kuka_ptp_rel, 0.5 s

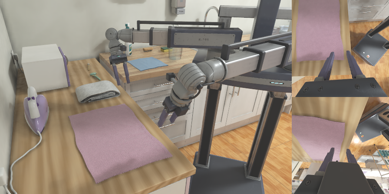R joints 78 66 66 23 -105 58, 237 -610 1028, 32 34 -88, -73 68 0, 40. L joints -38 121 148 27 -92 85, 505 -321 1028, -31 -34 -89, -73 68 0, 40. Torso joints 750. Camera 1150 -177 1472, -84 -29 -47, -33 95 0

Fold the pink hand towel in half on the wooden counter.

R: PTP_REL {A1 -0.02, A2 -0.2, A3 -0.2, A4 -0.07, A5 0.06, A6 -0.01}
SET_torso({t1 -50.0})
